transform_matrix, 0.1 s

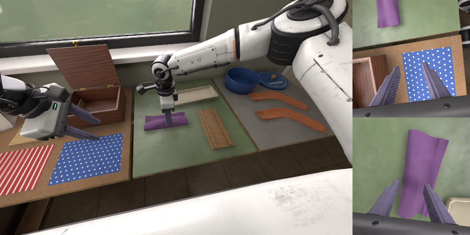R 492 -33 52, 1 0 -100, 100 1 1, 56. L 410 229 152, 21 -17 -96, -98 -3 -21, 50. Base. Head -10 52. Camera 144 -13 501, 61 -11 -79, -17 -98 0
right matrix: -0.009 1.000 0.006 0.492 1.000 0.009 0.003 -0.033 0.003 0.006 -1.000 0.052; gripper: 0.056
left matrix: -0.007 -0.978 0.210 0.410 -0.985 -0.030 -0.173 0.229 0.175 -0.208 -0.962 0.152; gripper: 0.050
base: 0.000 0.000 0.000
head: -0.176 0.908

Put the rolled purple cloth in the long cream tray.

right matrix: -0.009 1.000 0.014 0.492 1.000 0.009 0.002 -0.033 0.002 0.014 -1.000 0.047; gripper: 0.061
head: -0.177 0.907
